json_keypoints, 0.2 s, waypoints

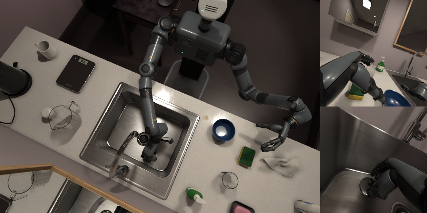R 802 19 31, 31 17 -93, 92 -31 25, 37, tips 16 20 124, 26 73 125, 6 73 124, -15 74 121. L 487 475 330, 43 -80 -42, -89 -31 -33, 96, tips 17 13 122, 29 -106 123, 6 -107 125, -18 -107 121. Camera 782 63 1224, -24 -11 -96, -42 91 0
{"right": {"points": [764.5, -1.7, 142.9, 776.2, 27.6, 23.6, 828.3, 10.1, 38.0], "thumb": [15.9, 19.6, 123.8], "index": [25.9, 72.5, 124.8], "middle": [5.6, 73.3, 124.4], "ring": [-15.0, 73.5, 121.2]}, "left": {"points": [434.9, 571.4, 380.5, 434.8, 457.7, 311.0, 538.3, 493.1, 349.6], "thumb": [16.8, 12.6, 122.0], "index": [29.1, -106.0, 123.5], "middle": [5.6, -106.9, 124.6], "ring": [-18.0, -107.0, 121.0]}}

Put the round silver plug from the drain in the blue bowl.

{"right": {"points": [765.8, -2.2, 136.6, 778.3, 26.7, 17.5, 829.2, 9.6, 31.7], "thumb": [17.0, 20.9, 124.1], "index": [25.8, 72.6, 124.7], "middle": [5.6, 73.6, 124.2], "ring": [-15.0, 74.1, 121.1]}, "left": {"points": [436.8, 571.6, 379.4, 436.5, 457.9, 309.9, 540.1, 493.3, 348.2]}}
